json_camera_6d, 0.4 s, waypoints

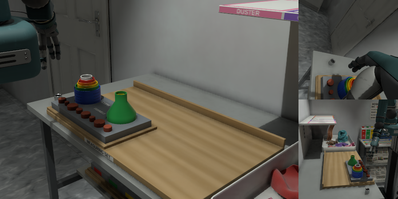R -309 -121 1009, -1 93 37, 0 -37 93, 96, tips 15 -12 123, 21 106 124, 4 106 126. Base. Camera 477, 1 -93 -37
{"arm": {"position": [-0.309, -0.121, 1.009], "rotation": [-1.000, -0.008, -0.006, -0.002, -0.369, 0.929], "gripper": 0.096, "thumb": [0.015, -0.012, 0.123], "index": [0.021, 0.106, 0.124], "middle": [0.004, 0.106, 0.126]}, "base": [0.000, 0.000, 0.000]}

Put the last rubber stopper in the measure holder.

{"done": true}
